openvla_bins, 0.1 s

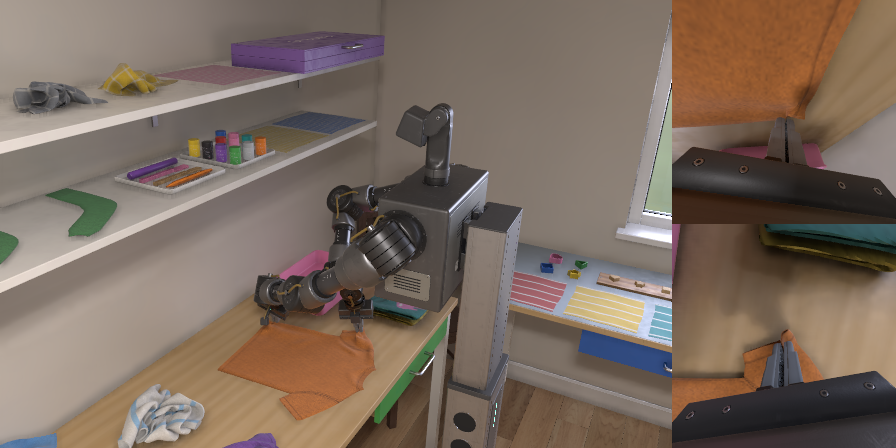R 79 354 2085, 13 75 65, 99 -4 -15, 3. L -208 327 2127, -3 59 81, -86 -43 28, 1. Base. Camera 1152, 2 -92 -38

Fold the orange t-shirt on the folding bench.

128 127 129 115 125 132 37 128 128 128 128 128 128 2 128 128 128
